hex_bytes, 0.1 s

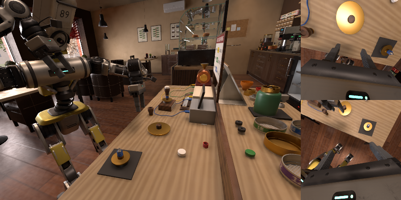R -317 62 506, 41 90 11, 26 0 -97, 110. L -66 278 629, 7 98 -16, -24 -14 -96, 64. Base. Camera 406, -2 36 93, 100 6 0

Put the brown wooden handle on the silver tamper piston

8008008008008008000008217227E582C7D17206B9800800800
